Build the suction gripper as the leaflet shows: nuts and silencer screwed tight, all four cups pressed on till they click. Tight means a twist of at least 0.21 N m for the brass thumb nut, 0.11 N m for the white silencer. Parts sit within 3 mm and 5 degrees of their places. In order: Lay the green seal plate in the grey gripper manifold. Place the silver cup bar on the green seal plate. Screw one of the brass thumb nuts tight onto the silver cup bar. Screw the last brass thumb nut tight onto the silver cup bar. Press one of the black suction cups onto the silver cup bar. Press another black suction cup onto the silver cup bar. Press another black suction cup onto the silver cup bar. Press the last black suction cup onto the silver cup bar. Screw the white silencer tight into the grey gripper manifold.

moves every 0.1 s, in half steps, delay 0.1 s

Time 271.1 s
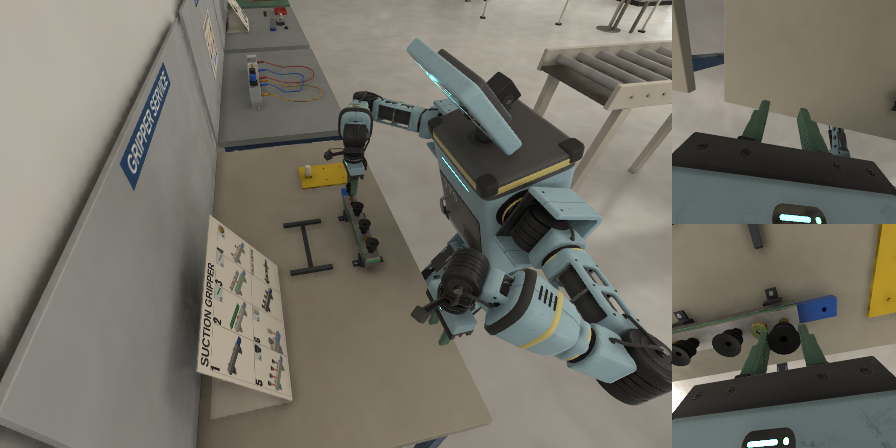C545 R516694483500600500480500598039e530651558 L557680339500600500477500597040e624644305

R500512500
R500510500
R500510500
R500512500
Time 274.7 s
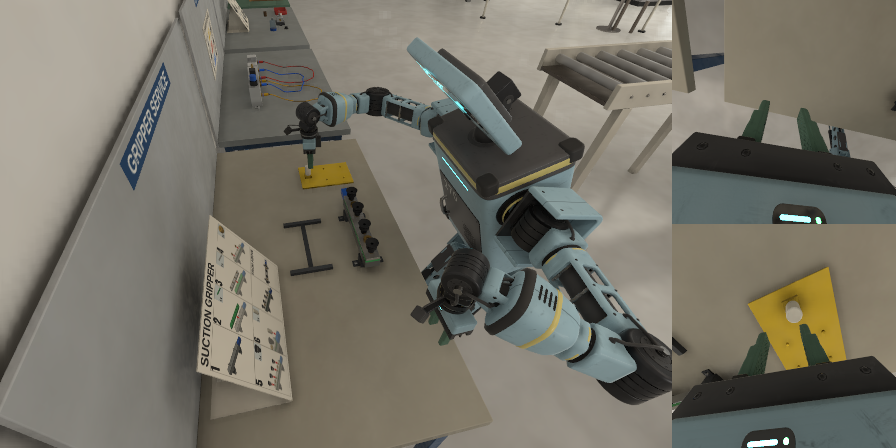C545 R474704541501600499499501600043e543653574 L557680339500600500477500597040e624644305

R490504510
hold
hold
hold
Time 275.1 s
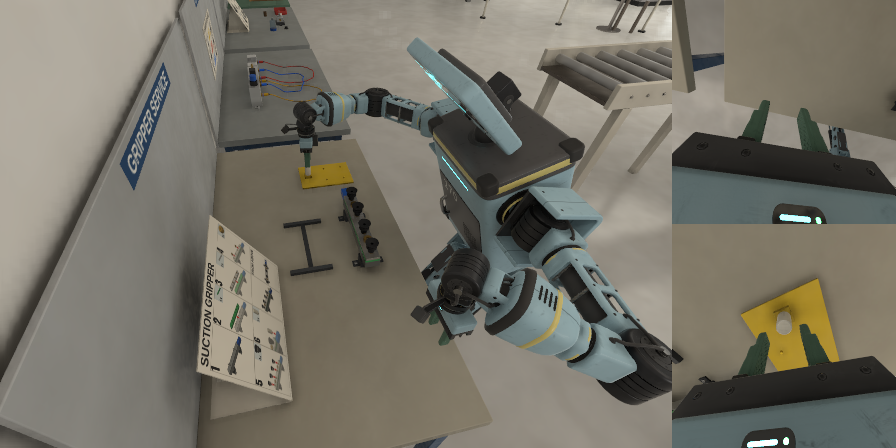C545 R473705541500600499499501600043e543653573 L557680339500600500477500597040e624644305

hold
R498512502
R496526501
R496534501
R498534500
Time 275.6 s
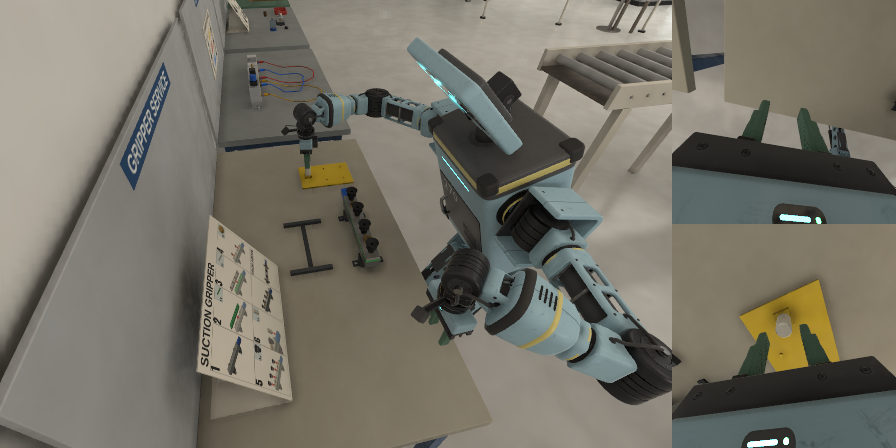C545 R472708541500600499499501600043e543655573 L557680339500600500477500597040e624644305

R500530500
R500524500
R500514500
hold
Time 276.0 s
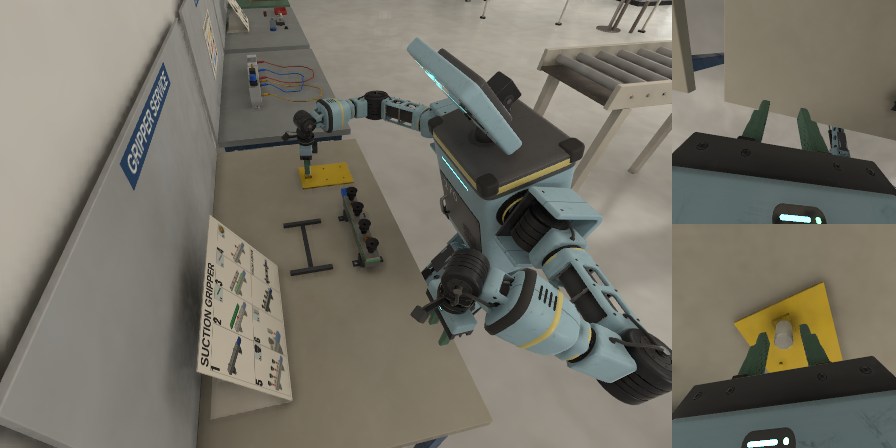C545 R472714541500600500499500600043e543657573 L557680339500600500477500597040e624644305

hold
R500500500500500500460
R500500500500500500460
R500500500500500500460
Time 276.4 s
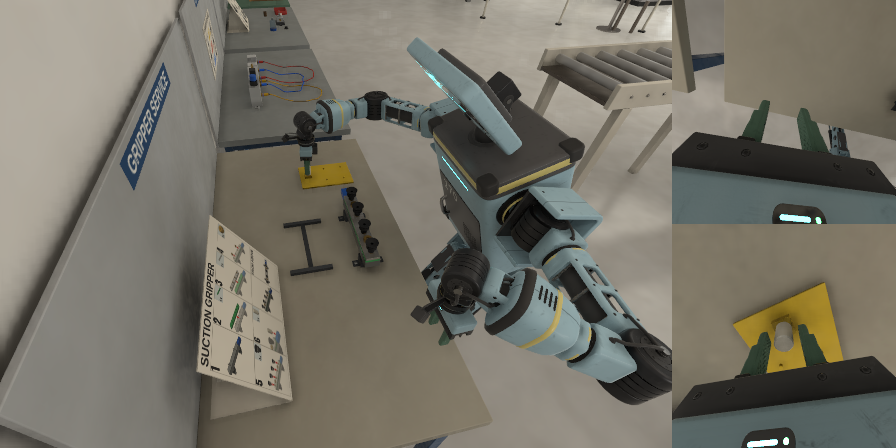C545 R472714541500600500499500600025e543657573 L557680339500600500477500597040e624644305

hold
hold
hold
R500480500
R503462495500496500500
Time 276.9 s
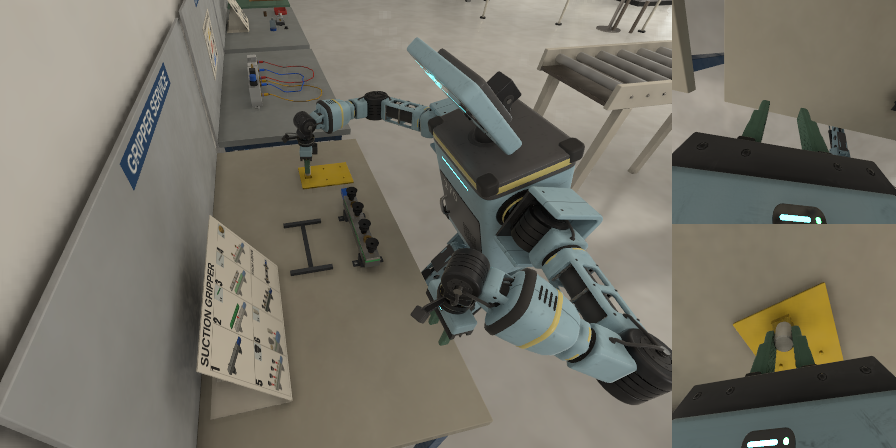C545 R472711541500600499499501600022e543656573 L557680339500600500477500597040e624644305

R521452478500480500500
R546454457500462500500
R566460438502452500500e515480515
R579470427500446498500
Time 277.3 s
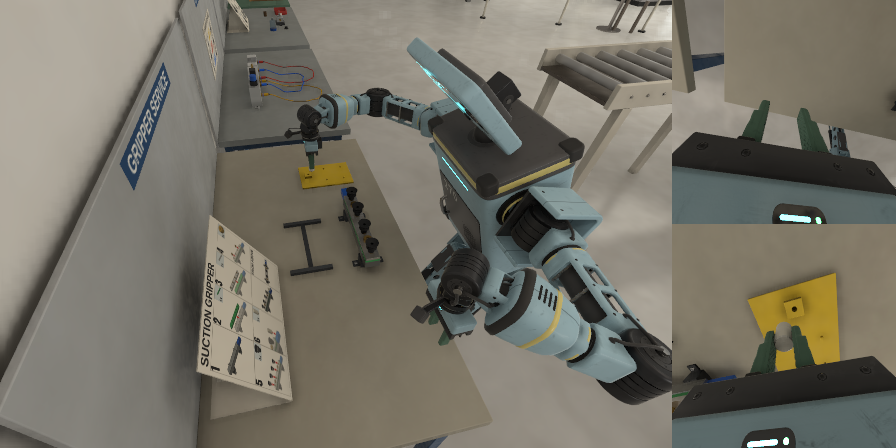C545 R483702531499600500471499596022e545653575 L557680339500600500477500597040e624644305

R584476420500444498500
R585476418500444498500
R583476417500444498500
R583478417498444498500
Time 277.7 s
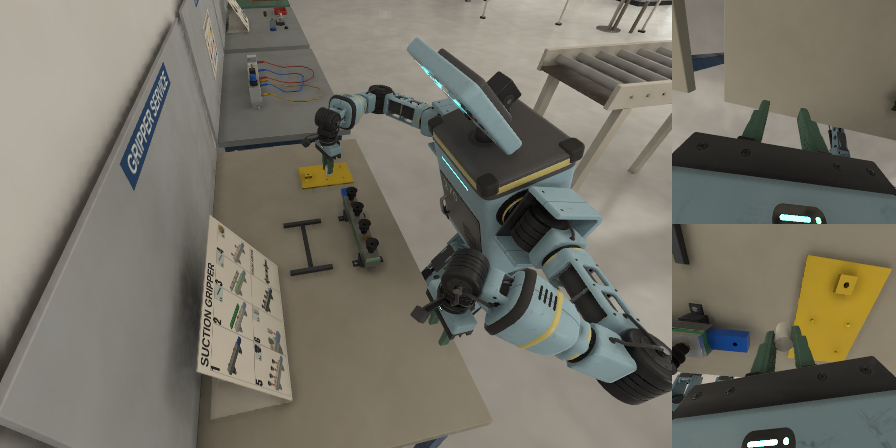C545 R501697513500600501434499575022e545651576 L557680339500600500477500597040e624644305

R577488424498448500500
R567502434500456500500
R541524460500472498500
R518536483500488498500e495508495
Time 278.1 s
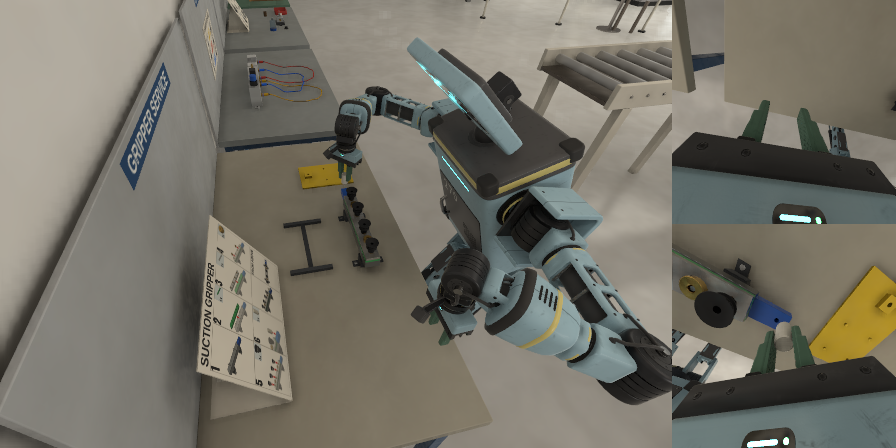C545 R512698502499600501417499556022e542653572 L558680338500600500477500597040e624644305

R505528495
hold
hold
hold
R498502500
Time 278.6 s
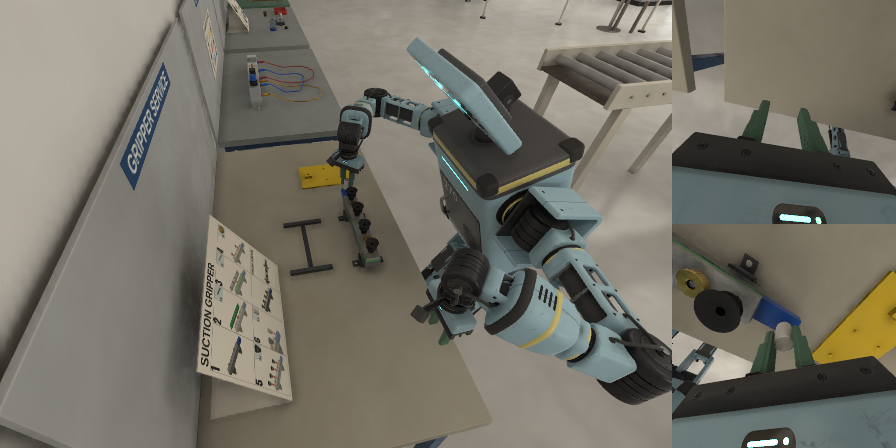C545 R512702501500600501416499555022e542653572 L557680339500600500477500597040e624644305

R498504502
R498506500
R500508500
R500510500
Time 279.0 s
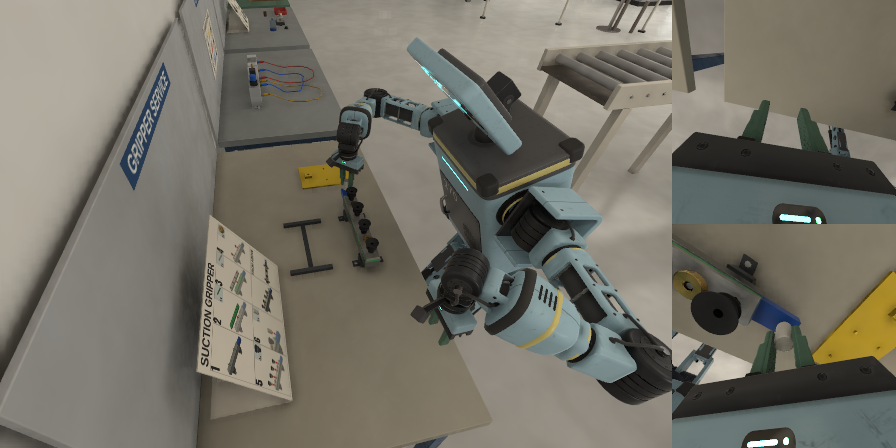C545 R512703501500600501416500555022e542654572 L557680339500600500477500597040e624644305

R500512500
R500512500
R500512500
R500500500500500500500
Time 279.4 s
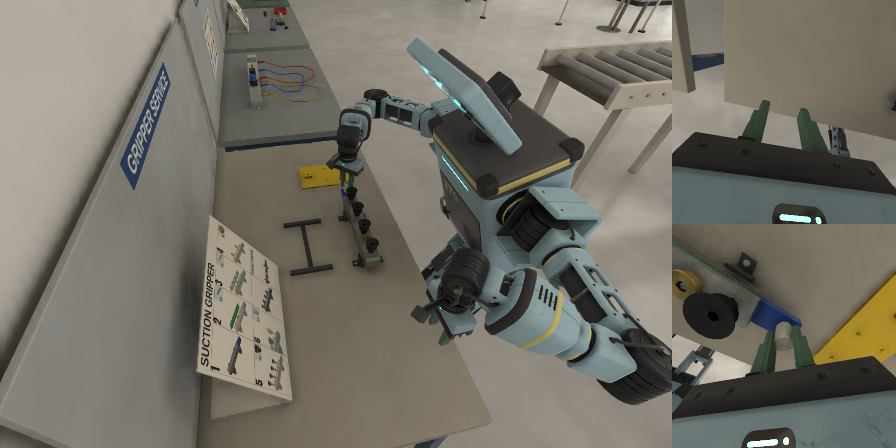C545 R512705501500600501416500555022e542654572 L558679339500600500477500597040e624644305

hold
hold
hold
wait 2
R498500500500548502500
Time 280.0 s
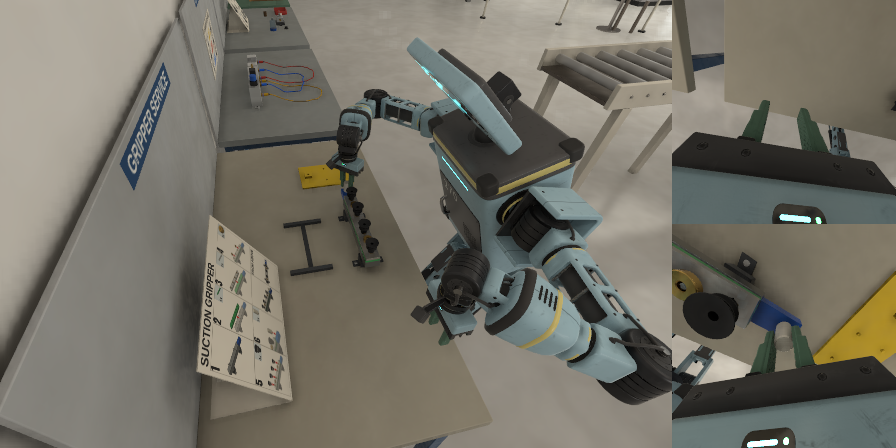C545 R512705501500600501416500555022e542654572 L557680339500600500477500597040e624644305

R498500500500598502500
R498500500500620502500
R498500500500620502500
R498500500500620502500e500496500
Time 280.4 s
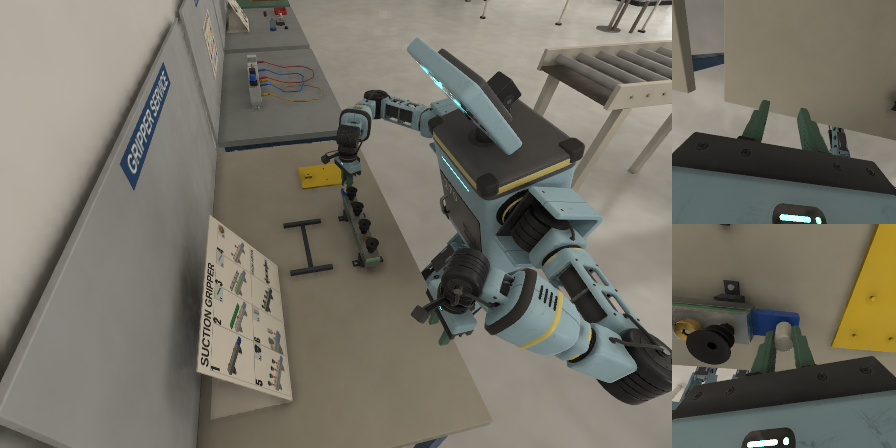C545 R512705502501600500469500595022e542656572 L557680339500600500477500597040e624644305

R498500500500622502500
R498500500502622502500
R498500500502620502500
R498500498502622502500
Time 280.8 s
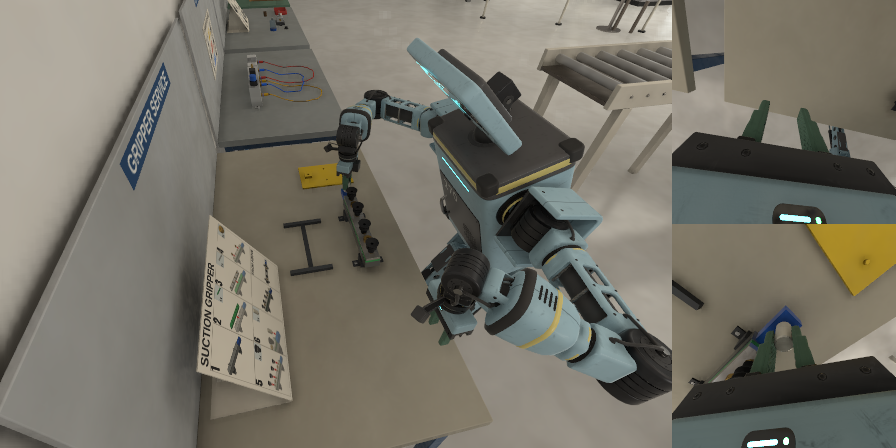C545 R512705502501600500555500584022e542656572 L557680339500600500477500597040e624644305

R498500498502620502500e498500498
R498500498502618502500
R498500500502620500500
R498500500502620500500e497498497
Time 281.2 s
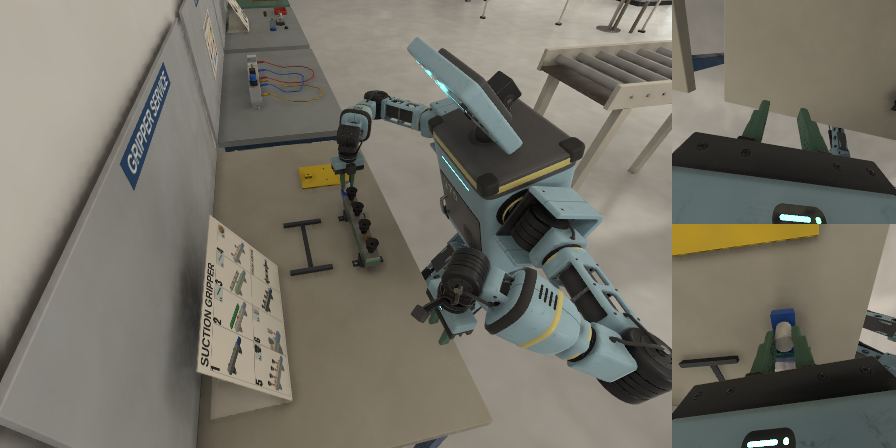C545 R512705502500600500600500499022e542656572 L558680339500600500477500597040e624644305

R498500498502622500500
R498502498502620500500
R498502498502620500500
R498502500500620500500e498498498
